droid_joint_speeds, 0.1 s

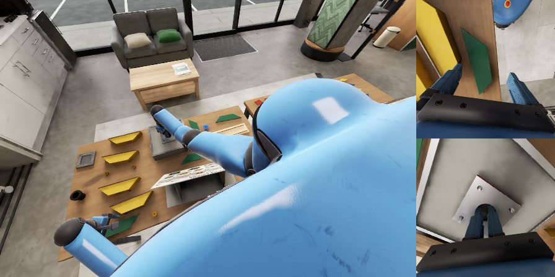R joints -2 43 42 0 -85 -20, 666 -194 75, 0 -1 -100, -38 92 -1, 14. L joints 15 -8 117 0 -109 33, 371 294 88, 0 0 -100, -75 66 0, 94. Torso joints 758. Base. Camera 83 -46 854, 41 -36 -84, -66 -75 0

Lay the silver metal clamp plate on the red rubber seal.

[0.00, -0.02, 0.04, 0.00, -0.02, 0.00, 0.95, 0.00, -0.01, 0.01, 0.00, 0.00, 0.00, 0.00, 0.000, 0.000, 0.000, 0.00]
